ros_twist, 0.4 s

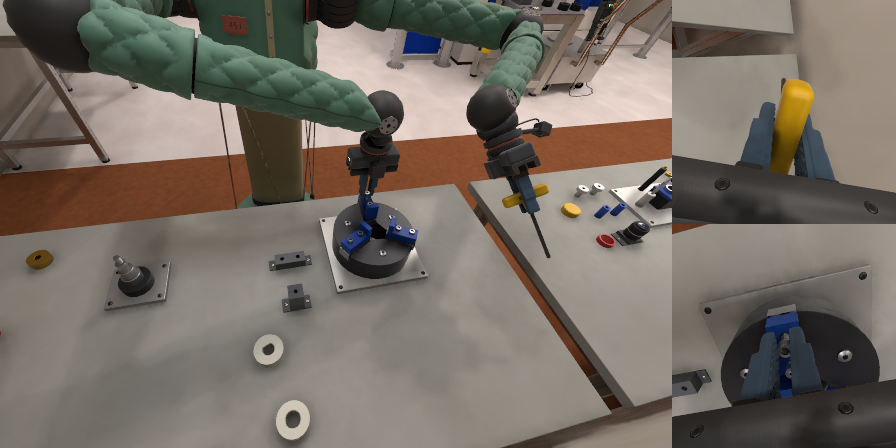R 586 283 123, 0 0 -100, -12 99 0, 12. L 757 568 231, 73 34 -60, 69 -28 67, 17. Camera 1131 113 648, -64 12 -76, 11 99 6

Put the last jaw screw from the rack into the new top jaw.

right_twist: {linear: {x: 0.000, y: 0.000, z: -0.020}, angular: {x: 0.00, y: 0.00, z: 0.00}}
right_gripper: {position: 0.000}
left_twist: {linear: {x: 0.000, y: 0.000, z: 0.000}, angular: {x: 0.00, y: 0.00, z: 0.00}}
left_gripper: {position: 0.000}
